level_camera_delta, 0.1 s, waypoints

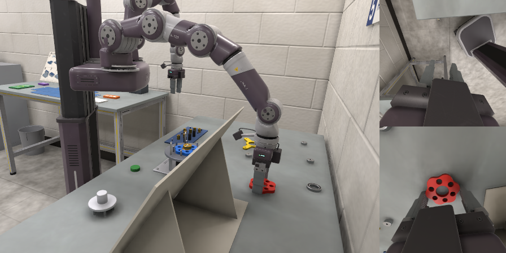R 233 394 694, 1 100 0, -42 0 -91, 81. L -67 263 1453, -1 100 0, -62 -1 -78, 40. Base. Camera 409, 1 31 95, 100 -4 0

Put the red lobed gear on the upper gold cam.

R499494501499499500490 L500500500 B499501501
